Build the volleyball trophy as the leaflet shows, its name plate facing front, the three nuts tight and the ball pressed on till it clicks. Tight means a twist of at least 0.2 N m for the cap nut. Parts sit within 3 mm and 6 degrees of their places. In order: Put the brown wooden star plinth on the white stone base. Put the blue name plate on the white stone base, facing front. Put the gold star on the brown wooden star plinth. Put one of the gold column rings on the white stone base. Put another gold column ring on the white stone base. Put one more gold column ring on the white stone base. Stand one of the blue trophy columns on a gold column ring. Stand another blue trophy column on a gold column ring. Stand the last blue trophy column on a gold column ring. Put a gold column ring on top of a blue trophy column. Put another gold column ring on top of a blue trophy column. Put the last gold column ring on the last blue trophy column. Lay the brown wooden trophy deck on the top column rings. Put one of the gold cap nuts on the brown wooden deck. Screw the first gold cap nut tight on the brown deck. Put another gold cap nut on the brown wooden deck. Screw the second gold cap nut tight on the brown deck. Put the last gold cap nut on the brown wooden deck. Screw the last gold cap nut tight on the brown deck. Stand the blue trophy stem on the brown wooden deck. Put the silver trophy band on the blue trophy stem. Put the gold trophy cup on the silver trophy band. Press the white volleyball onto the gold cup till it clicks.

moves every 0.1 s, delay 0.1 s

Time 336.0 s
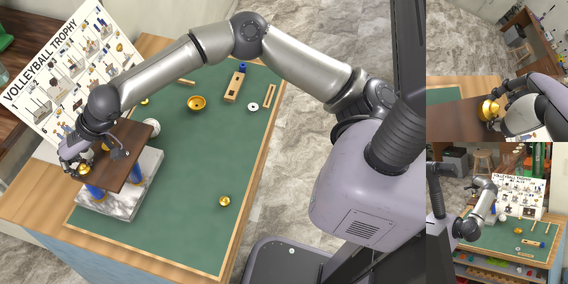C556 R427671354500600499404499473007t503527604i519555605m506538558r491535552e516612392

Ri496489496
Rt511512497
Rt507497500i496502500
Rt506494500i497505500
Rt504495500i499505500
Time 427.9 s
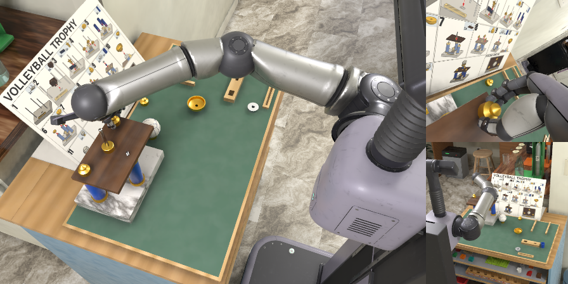C556 R439670388500600501499499600020t513522604i520553605m506555605r492536546e511621388

hold
Rt501506499i499496499m500498500
Rt500499500i500500501m500499500
Rt500498500i500502500m500502500
Rt500497500i500503500m500503500
Rt500497500i500504499m500504500
Rt500494500i500509500m500506500r500499502
Rt500496500m500505500r500499504
Rr500499504
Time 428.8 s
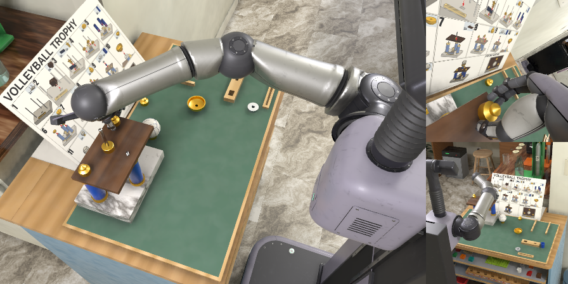C556 R439670388500600501499499600034t512515604i521562606m506562605r492536548e511621388

Ri499501500m500502500r500499505
Rr500499504
Rr500499504
Rr500499503
hold
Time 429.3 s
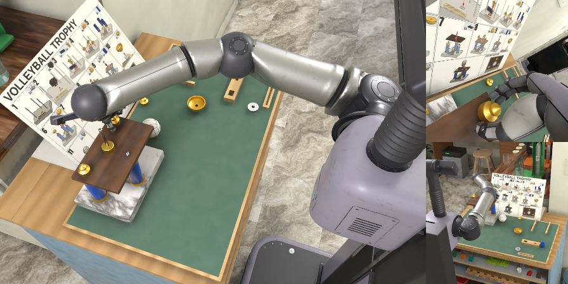C556 R439670388500600501499499600036t512515604i520563606m506564605r492534555e511621388

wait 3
R500499500
hold
hold
R501499500
hold
hold
R501499499500496501500e502502506
R501499499500492501500
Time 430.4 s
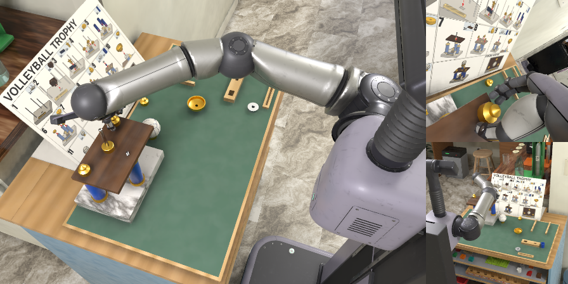C556 R439670388500600501499499600036t512515604i520563606m506564605r492534555e511621389

R501499499500486500500
R501498499500482500500
R501499499500478500500
R501499499500477500500
R501499499500477500500e511496522
